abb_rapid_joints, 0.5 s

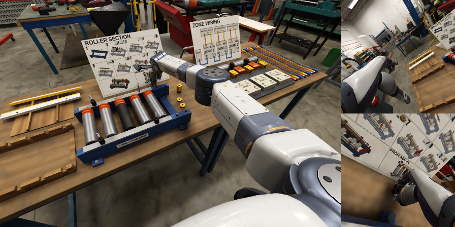R joints 80 19 -88 28 72 -46 25, 815 -281 31, 0 0 -100, 99 -14 0, 13, tips 15 32 124, 24 60 125, 6 60 125, -10 40 60, -21 40 54. L joints 101 98 -62 129 81 -69 35, 441 395 374, 42 0 -91, -91 0 -42, 96, tips 15 12 123, 21 -106 124, 4 -106 125, -13 -107 122, -28 -104 102. Torso joints 681. Base. Camera 122 -37 543, 61 -31 -72, -45 -89 0
T_ROB_R: MoveAbsJ [80.1,18.6,-88.1,28.1,72.0,-46.2,24.8], vmax, fine, tool0;
T_ROB_R: g_MoveTo 12.8;
T_ROB_R: Set_thumb [14.8,32.0,124.5];
T_ROB_R: Set_index [23.8,60.1,125.4];
T_ROB_R: Set_middle [5.8,59.6,125.4];
T_ROB_R: Set_ring [-9.7,40.3,60.2];
T_ROB_R: Set_little [-20.8,39.8,54.3];
T_ROB_L: MoveAbsJ [101.4,97.6,-61.7,129.0,80.5,-69.1,34.7], vmax, fine, tool0;
T_ROB_L: g_MoveTo 96.0;
T_ROB_L: Set_thumb [15.0,12.0,123.1];
T_ROB_L: Set_index [21.1,-105.7,124.2];
T_ROB_L: Set_middle [4.0,-106.2,125.3];
T_ROB_L: Set_ring [-12.6,-106.9,121.5];
T_ROB_L: Set_little [-28.2,-104.4,102.2];
Set_torso [680.8];
Set_base [0.0,0.0,0.0];

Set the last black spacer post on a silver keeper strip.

T_ROB_R: MoveAbsJ [85.6,23.9,-88.0,39.4,70.4,-53.2,28.8], vmax, fine, tool0;
T_ROB_R: g_MoveTo 0.1;
T_ROB_R: Set_thumb [15.8,43.1,121.4];
T_ROB_R: Set_index [22.8,54.2,123.7];
T_ROB_R: Set_middle [5.7,55.2,123.5];
T_ROB_R: Set_ring [-9.7,41.9,56.3];
T_ROB_R: Set_little [-21.0,40.9,51.8];
T_ROB_L: MoveAbsJ [101.4,97.6,-61.6,128.9,80.6,-69.2,34.6], vmax, fine, tool0;
